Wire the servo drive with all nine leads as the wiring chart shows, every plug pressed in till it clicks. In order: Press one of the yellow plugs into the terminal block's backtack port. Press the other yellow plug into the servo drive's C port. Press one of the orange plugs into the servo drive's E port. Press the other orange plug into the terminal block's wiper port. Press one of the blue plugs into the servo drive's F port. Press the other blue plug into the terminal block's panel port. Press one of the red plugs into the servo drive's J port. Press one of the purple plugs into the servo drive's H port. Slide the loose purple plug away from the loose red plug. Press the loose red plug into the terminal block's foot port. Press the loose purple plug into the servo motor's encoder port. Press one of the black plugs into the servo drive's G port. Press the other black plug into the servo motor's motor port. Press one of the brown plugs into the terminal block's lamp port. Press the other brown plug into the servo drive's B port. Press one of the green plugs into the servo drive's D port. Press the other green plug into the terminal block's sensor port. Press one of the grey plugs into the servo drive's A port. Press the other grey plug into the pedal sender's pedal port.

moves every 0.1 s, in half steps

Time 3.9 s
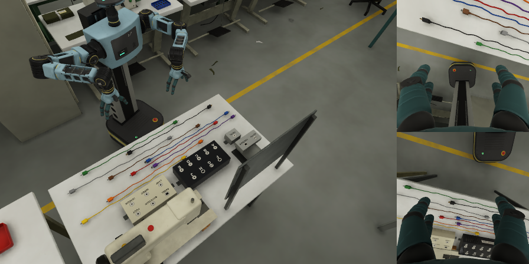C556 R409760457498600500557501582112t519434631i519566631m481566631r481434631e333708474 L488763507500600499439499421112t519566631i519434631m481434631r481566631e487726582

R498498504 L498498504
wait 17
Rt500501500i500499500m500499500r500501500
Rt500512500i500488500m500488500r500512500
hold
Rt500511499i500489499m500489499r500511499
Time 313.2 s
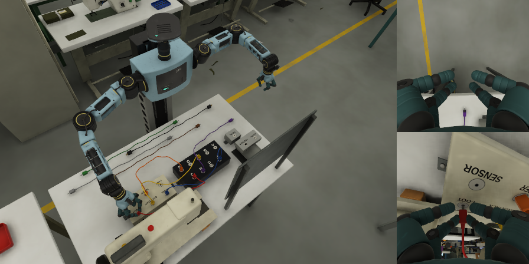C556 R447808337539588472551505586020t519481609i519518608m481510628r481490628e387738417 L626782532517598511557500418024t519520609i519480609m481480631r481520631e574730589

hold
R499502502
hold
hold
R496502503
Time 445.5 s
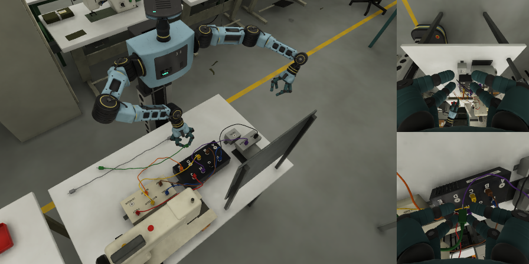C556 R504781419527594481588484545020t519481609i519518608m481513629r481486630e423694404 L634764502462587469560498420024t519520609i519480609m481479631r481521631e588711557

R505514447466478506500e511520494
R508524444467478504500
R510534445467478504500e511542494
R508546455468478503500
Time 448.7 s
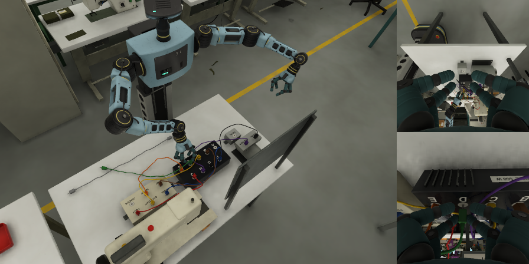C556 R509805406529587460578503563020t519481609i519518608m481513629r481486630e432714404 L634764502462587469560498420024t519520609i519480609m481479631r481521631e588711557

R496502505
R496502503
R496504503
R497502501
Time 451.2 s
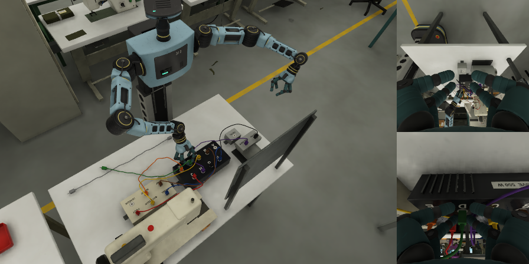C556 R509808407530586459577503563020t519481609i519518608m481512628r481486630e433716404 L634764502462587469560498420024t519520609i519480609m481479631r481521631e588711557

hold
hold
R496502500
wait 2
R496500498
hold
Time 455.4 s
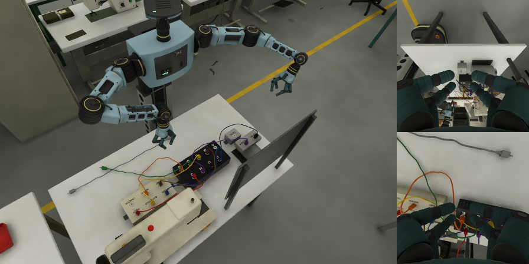C556 R475784419499598482562514577020t519481609i519518608m481521631r481479631e405701407 L634764502462587469560498420024t519520609i519480609m481479631r481521631e588711557

R402502474521486536500
R400502469521486536500e442520524
R401500467519486535500
R400500469519486535500
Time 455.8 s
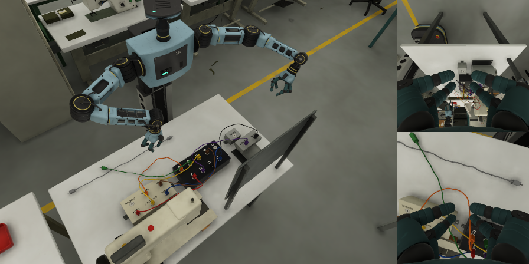C556 R459784415481598493553516584020t519481609i519518608m481521631r481479631e395704411 L634764502462587469560498420024t519520609i519480609m481479631r481521631e588711557

R400500473519486535500
R400502478519486535500
R402504478519486535500
R400508482519486535500
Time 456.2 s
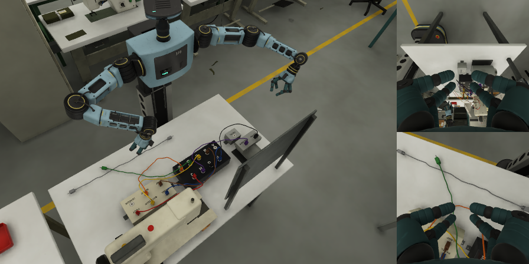C556 R442784411463593501542515589020t519481609i519518608m481521631r481479631e389706415 L634764502462587469560498420024t519520609i519480609m481479631r481521631e588711557

R399512484519486535500
R395518484519486535500
R391522482519486535500
R389526481519486535500
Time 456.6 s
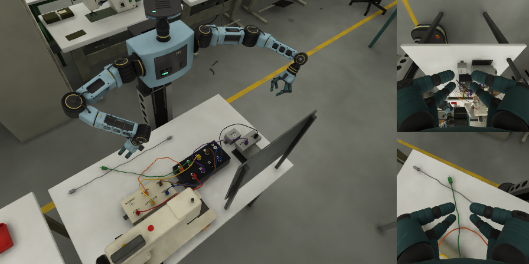C556 R427786409448585507534513593020t519481609i519518608m481521631r481479631e385708418 L634764502462587469560498420024t519520609i519480609m481479631r481521631e588711557

R389530483517486534500
R395536484517486534500
R400540487519486535500
R409546486519484535500e518520489
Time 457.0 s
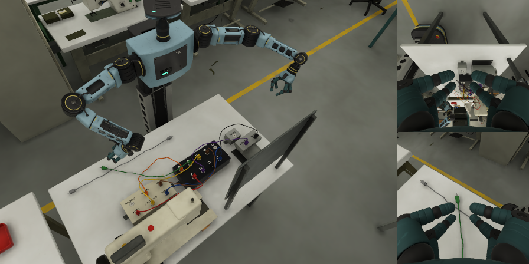C556 R407792406431571511523507597020t519481609i519518608m481521631r481479631e383710420 L634764502462587469560498420024t519520609i519480609m481479631r481521631e588711557

R419550484518484533500
R432556486516484532500
R442562488515486529500
R454572490511490523500e550540473
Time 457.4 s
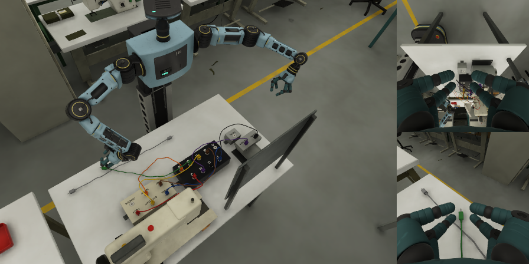C556 R394800404418556512515500599020t519481609i519518608m481521631r481479631e389714416 L634764502462587469560498420024t519520609i519480609m481479631r481521631e588711557

R467578491508492515500
R479574492
R486562496503496504500
R492540498
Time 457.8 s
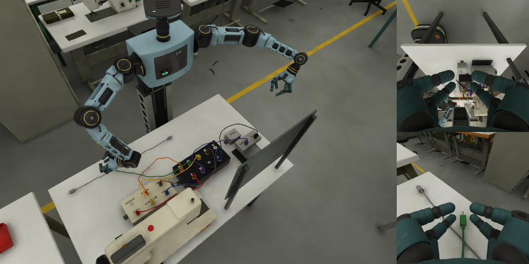C556 R390812402414549512512497599020t519481609i519518608m481521631r481479631e397721412 L634764502462587469560498420024t519520609i519480609m481479631r481521631e588711557

hold
hold
R497502501
hold
hold
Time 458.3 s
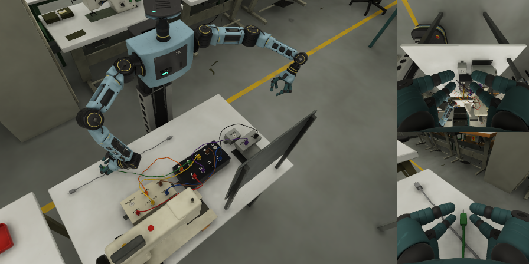C556 R389815402414549511511497599020t519481609i519518608m481521631r481479631e398722412 L634764502462587469560498420024t519520609i519480609m481479631r481521631e588711557

hold
R499502502
R496506503
R496512505
R496514505
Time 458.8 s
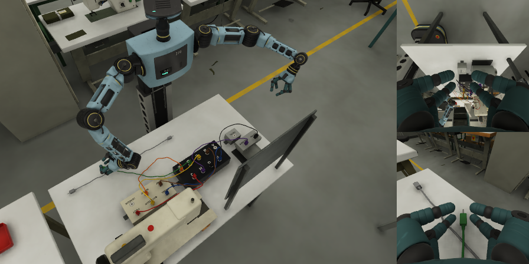C556 R389816402413549511511497599020t519481609i519518608m481521631r481479631e399723412 L634764502462587469560498420024t519520609i519480609m481479631r481521631e588711557

R496516503
R496516503
R497514501
R500514500
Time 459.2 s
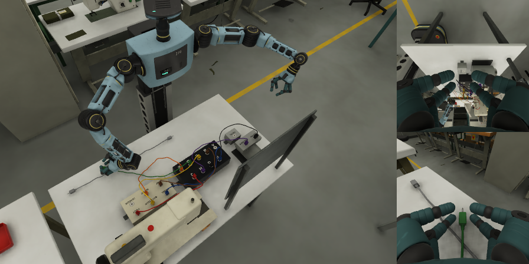C556 R389818403413549511511497599020t519481609i519518608m481521631r481479631e400724412 L634764502462587469560498420024t519520609i519480609m481479631r481521631e588711557

R500512500
R499514502e503516504
R497514501
R497514501
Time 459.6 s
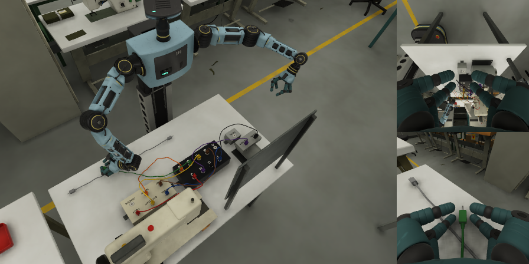C556 R389820403413549511511497599020t519481609i519518608m481521631r481479631e401727412 L634764502462587469560498420024t519520609i519480609m481479631r481521631e588711557

R497510501
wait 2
R499500502r500500501
Rm500501501
hold
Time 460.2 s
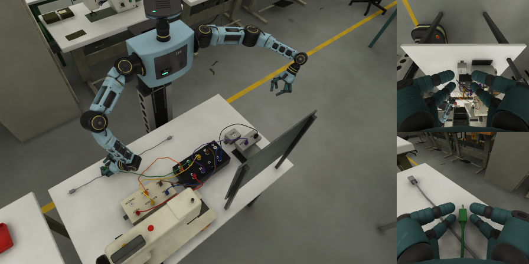C556 R389822402414549511511497599020t519481609i519518608m481521631r481479632e401727412 L634764502462587469560498420024t519520609i519480609m481479631r481521631e588711557

R497500501
hold
hold
Rm500500499r500501499
R497498501
hold
R497498501
Rr500499500
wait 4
Rm500497500r500503500
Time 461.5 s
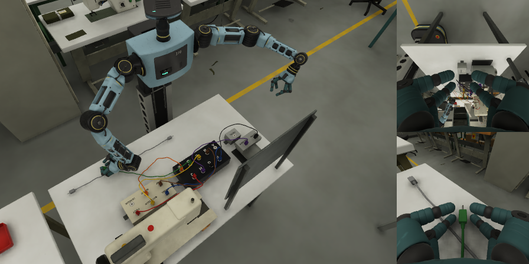C556 R389821402414549511511497599020t519481609i519518608m481521631r481479631e401727412 L634764502462587469560498420024t519520609i519480609m481479631r481521631e588711557

Rm500487497r500513497
Rm500484494r500516494
Rm500484494r500516494
Rm500484493r500516493
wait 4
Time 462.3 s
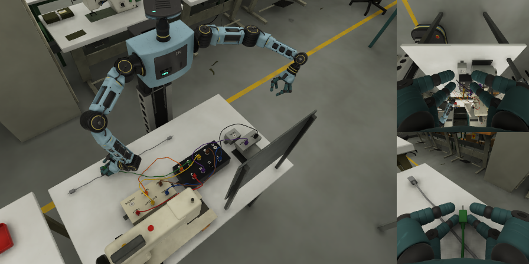C556 R389821402414549511511497599020t519481609i519518608m481514629r481487629e401727412 L634764502462587469560498420024t519520609i519480609m481479631r481521631e588711557

R500484500
R498468499
R498450499499500497500
R500438496498502495500
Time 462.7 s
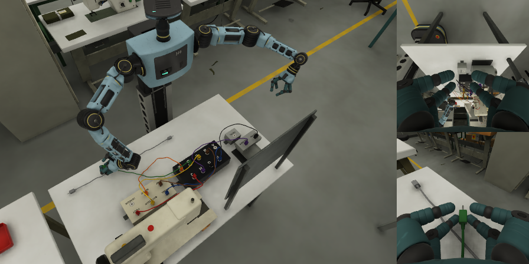C556 R389816402414550511511497599020t519481609i519518608m481514629r481487629e398724413 L634764502462587469560498420024t519520609i519480609m481479631r481521631e588711557

R510430483494504484500
R523428469491506476500
R540434448488508468500
R550442435487508465500
